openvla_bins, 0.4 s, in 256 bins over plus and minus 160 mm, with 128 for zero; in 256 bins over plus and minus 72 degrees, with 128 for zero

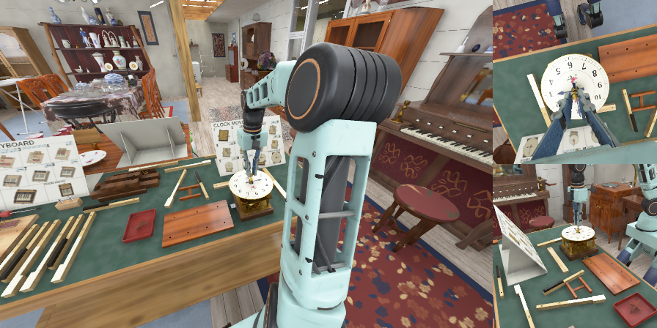R 21 30 677, 0 82 58, -93 21 -30, 15. Base. Camera 604, 0 -81 -58

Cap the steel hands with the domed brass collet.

127 129 129 128 128 128 15 128 128 128
